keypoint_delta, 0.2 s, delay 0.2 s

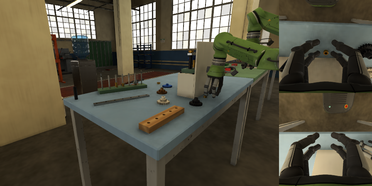R 614 105 875, 0 100 0, -69 0 -72, 30, tips 18 -23 147, 18 23 147, -18 23 147, -18 -22 146. L 374 229 770, -7 100 7, -70 0 -72, 30, tips 18 23 147, 18 -23 147, -18 -23 147, -18 23 147. Base. Camera 1118, -1 27 96, 100 3 0

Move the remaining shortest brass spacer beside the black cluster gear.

R500500500497500496503500503t500501500i500500500m500500500r500500501 L495502503506501500499501494t500500500i500501500m500501500r500498500 B500500500
